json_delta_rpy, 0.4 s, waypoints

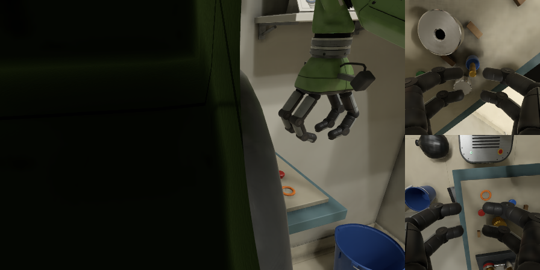R 325 -119 137, 0 0 -100, 0 100 0, 26, tips 19 -21 131, 18 21 131, -18 21 130, -18 -21 130. L 337 160 48, 0 0 -100, -71 -71 0, 24, tips 19 20 130, 18 -20 130, -18 -19 131, -18 19 131. Base. Camera -35 187 336, 89 -21 -41, -24 -97 -3

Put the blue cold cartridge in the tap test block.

{"right": {"position": {"x": -0.1, "y": 0.1, "z": 0.0}, "thumb": {"thumb_x": 0.0, "thumb_y": -0.5, "thumb_z": 0.0}, "index": {"index_x": 0.0, "index_y": 0.6, "index_z": 0.1}, "middle": {"middle_x": 0.0, "middle_y": -0.2, "middle_z": -0.3}, "ring": {"ring_x": 0.0, "ring_y": 0.2, "ring_z": -0.3}}, "left": {"position": {"x": -0.7, "y": -1.0, "z": -9.9}, "rotation": {"roll": 0.0, "pitch": -0.2, "yaw": 0.0}, "thumb": {"thumb_x": -0.1, "thumb_y": 0.3, "thumb_z": 0.0}, "index": {"index_x": 0.0, "index_y": -0.1, "index_z": -0.1}, "middle": {"middle_x": 0.0, "middle_y": -0.2, "middle_z": 0.1}, "ring": {"ring_x": 0.0, "ring_y": 0.2, "ring_z": 0.1}}, "base": {"forward": 0.1, "left": 0.0, "turn_left": 0.0}}
